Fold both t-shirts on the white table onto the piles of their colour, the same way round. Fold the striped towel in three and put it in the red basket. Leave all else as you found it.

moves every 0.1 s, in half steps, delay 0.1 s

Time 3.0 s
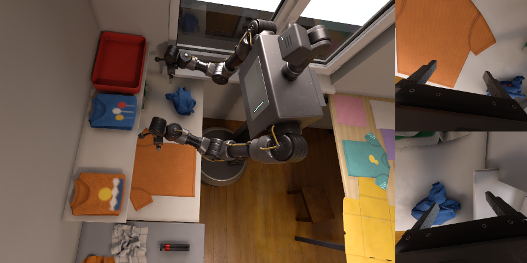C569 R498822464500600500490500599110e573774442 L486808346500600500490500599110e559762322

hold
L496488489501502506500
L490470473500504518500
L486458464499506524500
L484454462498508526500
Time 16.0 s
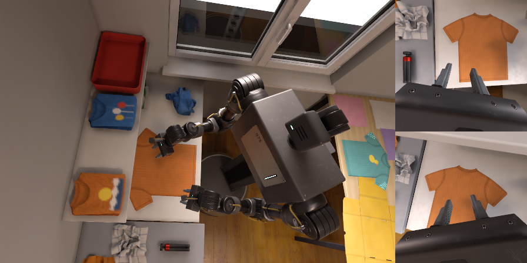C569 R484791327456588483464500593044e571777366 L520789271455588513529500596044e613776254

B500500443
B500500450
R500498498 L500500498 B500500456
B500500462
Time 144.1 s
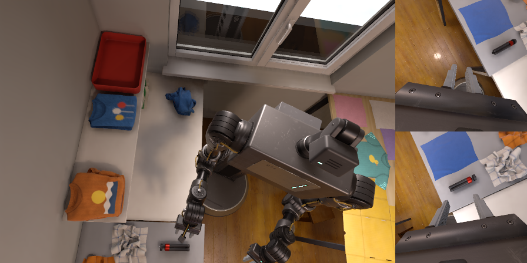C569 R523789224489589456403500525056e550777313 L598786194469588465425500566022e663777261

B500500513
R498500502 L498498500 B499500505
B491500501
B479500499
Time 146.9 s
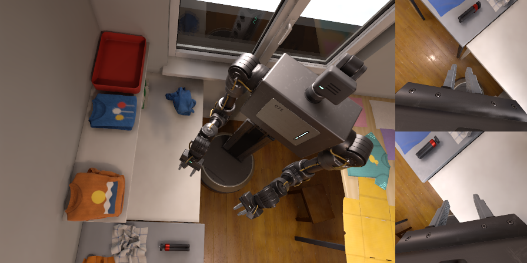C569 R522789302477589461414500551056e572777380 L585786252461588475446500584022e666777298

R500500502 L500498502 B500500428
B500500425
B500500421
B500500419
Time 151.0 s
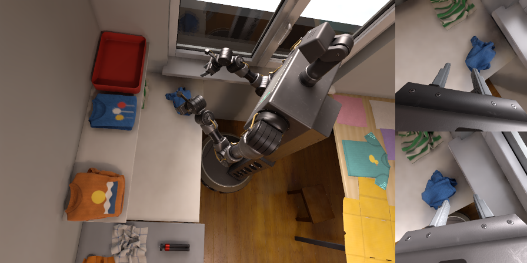C569 R547798458458590514531500595056e639776427 L514793393469589535575500566050e578777321

R452540485500490500500 L477528501
R454540486500492500500 L479528503500498500500
R460542487498496500500 L481526504500498502500
R465546492498500498500 L483528504
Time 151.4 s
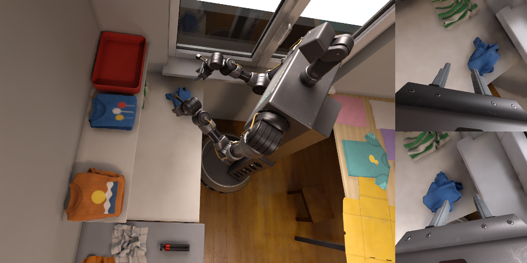C569 R537807455458590511525500597056e633775430 L509799394469588535575500566050e579777323

R465550492498502498500 L484530509502498502500
R467554493499502496500 L485530513
R469554493 L487530513502498500500
R469556493498502498500 L486532515502498500500
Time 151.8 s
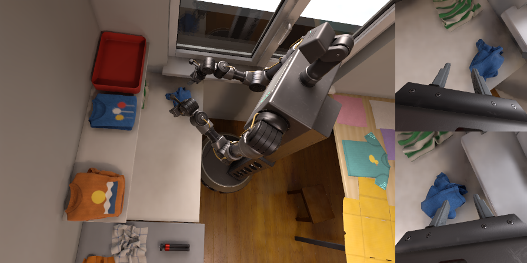C569 R529818453460591511526500597056e627773433 L506806396467588535574500567050e577776323

R473554494498502498500 L488530516502498502500
R475548492 L489526514502498502500
R479542493501502496500 L490522510
R482534496499502496500 L492518508502498500500
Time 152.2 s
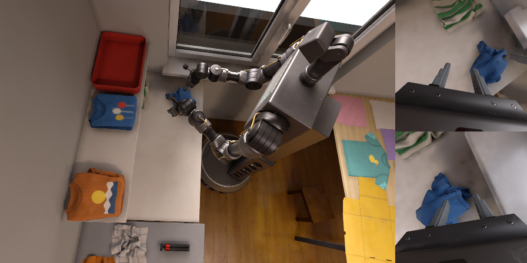C569 R523829452462592510527500596056e620771435 L503812399466587536573500569050e575776324

R488518497 L497510505
R498506500
hold
hold
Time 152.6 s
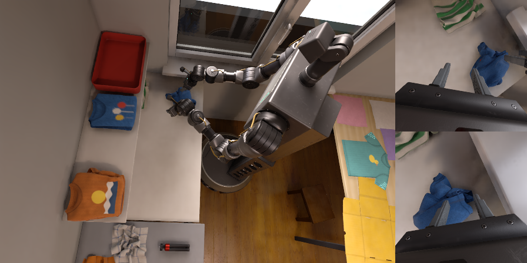C569 R520834451464593510528500596056e616769435 L502815400466587536572500569050e575776325

L500500500
hold
R498502500498508498504
R498504502497522495500
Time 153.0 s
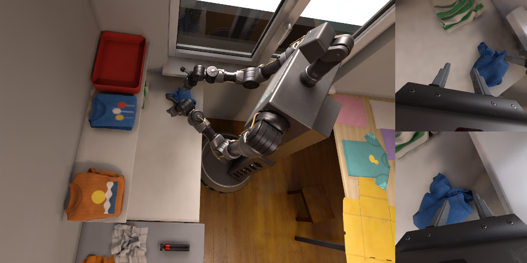C569 R520834451464593510528500596056e616769435 L502815400466587536572500569050e575776325

R496504501495532493500
R494506501496534491500
R492506500496534491500
R493506503496536491500
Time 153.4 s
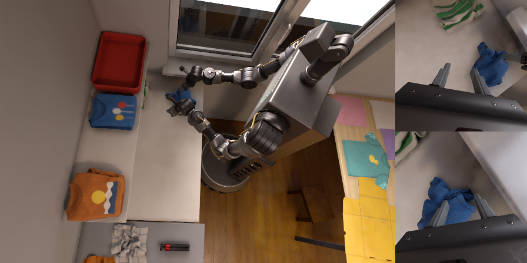C569 R519835451471595514546501589060e611767433 L502815400466587536572500569050e575776325

R496508501495536493500
R498510500495534493500
R498512500497528493500
R500516500e480486506
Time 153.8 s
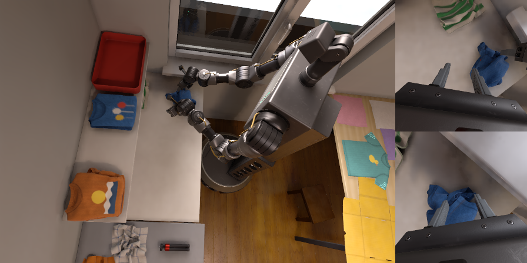C569 R518837452481597517568501573061e602762431 L502815400466587536572500569050e575776325

R500522500e490492508
R500526500e489492504
R498526498e485490501
R500524500e487490503
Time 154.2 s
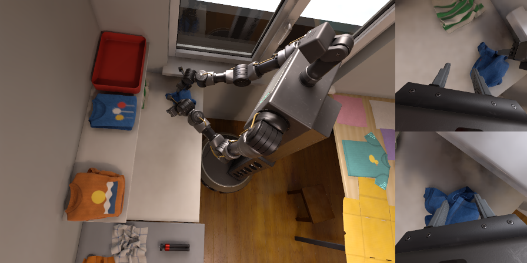C569 R518842452483597518572500569060e598759431 L502815400466587536572500569050e575776325

R500516500e491492504
R498506500e495496503
hold
hold
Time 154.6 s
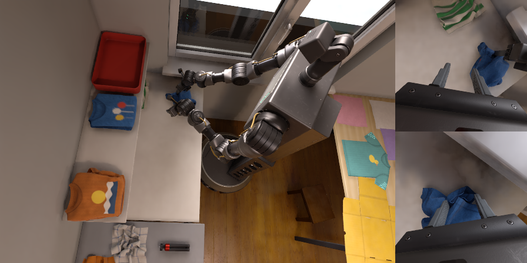C569 R518845452483597518572500569060e596758432 L502815400466587536572500569050e575776325

hold
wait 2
R500500500500500500480
hold
hold
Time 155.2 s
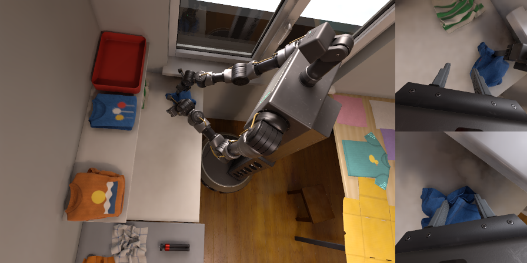C569 R518845452483597518572500570060e596758432 L502815400466587536572500569050e575776325

hold
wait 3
R502500500500500500480
hold
hold
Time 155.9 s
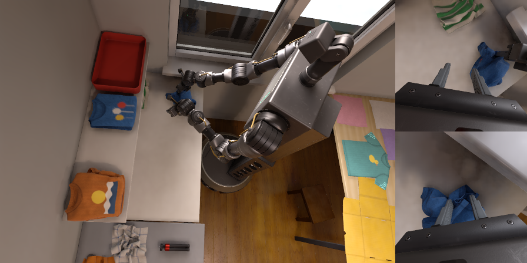C569 R518845452483597518572500570041e596758432 L502815400466587536572500569050e575776325

hold
hold
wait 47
R500500500500500500490
R500500500500500500490
